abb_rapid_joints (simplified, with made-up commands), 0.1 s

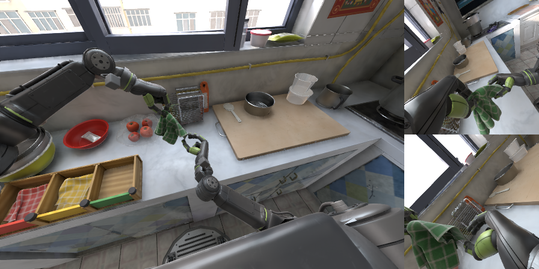R joints 3 17 -46 120 121 57 -27, 471 -55 158, 82 57 -7, 57 -82 0, 22, tips 15 30 124, 23 67 125, 6 67 125, -10 40 66, -21 39 60. L joints 90 28 -77 78 113 -69 -25, 514 18 278, -15 -12 -98, -25 96 -8, 0, tips 23 -48 121, 17 -60 126, 6 -45 120, -10 -43 56, -22 -42 51. Torso joints 412. Base. Head -15 48. Camera 99 -20 600, 65 -17 -74, -26 -97 0
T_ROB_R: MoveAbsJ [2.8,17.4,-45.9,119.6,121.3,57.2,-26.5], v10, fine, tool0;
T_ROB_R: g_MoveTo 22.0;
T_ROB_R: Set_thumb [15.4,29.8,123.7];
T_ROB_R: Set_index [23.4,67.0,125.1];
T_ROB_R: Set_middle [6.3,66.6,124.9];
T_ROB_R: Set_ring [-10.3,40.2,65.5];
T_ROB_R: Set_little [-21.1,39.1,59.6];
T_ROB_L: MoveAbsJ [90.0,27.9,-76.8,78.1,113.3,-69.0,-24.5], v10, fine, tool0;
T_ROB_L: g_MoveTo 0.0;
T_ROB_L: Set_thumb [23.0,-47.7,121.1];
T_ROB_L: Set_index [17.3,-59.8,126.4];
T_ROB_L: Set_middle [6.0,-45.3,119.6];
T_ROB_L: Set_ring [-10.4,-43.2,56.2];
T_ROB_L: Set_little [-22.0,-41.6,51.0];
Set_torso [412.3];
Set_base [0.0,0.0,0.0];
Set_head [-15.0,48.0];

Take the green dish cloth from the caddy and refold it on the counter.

T_ROB_R: MoveAbsJ [3.9,16.3,-46.0,118.1,121.5,57.1,-26.8], v60, fine, tool0;
T_ROB_R: g_MoveTo 15.3;
T_ROB_R: Set_thumb [15.5,35.4,122.5];
T_ROB_R: Set_index [23.0,64.0,124.6];
T_ROB_R: Set_middle [6.3,62.7,124.3];
T_ROB_R: Set_ring [-9.8,40.2,64.9];
T_ROB_R: Set_little [-21.1,39.1,58.1];
T_ROB_L: g_MoveTo 0.2;
T_ROB_L: Set_thumb [19.7,-71.1,107.9];
T_ROB_L: Set_index [19.6,-37.0,116.6];
T_ROB_L: Set_middle [5.5,-40.4,116.8];
T_ROB_L: Set_ring [-10.8,-42.7,55.6];
T_ROB_L: Set_little [-21.2,-40.7,51.6];
Set_base [-0.1,0.2,0.0];
Set_head [-15.1,47.9];
